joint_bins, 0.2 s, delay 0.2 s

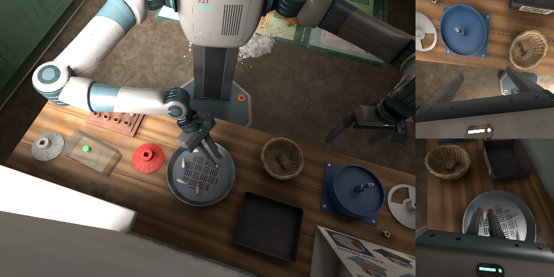R joints 84 34 -91 122 -118 61 -140, 572 9 58, 33 47 -82, 82 -58 0, 21. L joints 72 65 -49 110 91 -115 43, 521 433 158, 0 0 -100, 0 -100 0, 128. Torso joints 603. Base. Camera 847 -25 851, -40 1 -91, -4 100 2

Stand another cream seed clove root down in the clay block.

127 129 128 128 129 126 126 42 128 128 128 128 128 128 128 255 128 128 128 128
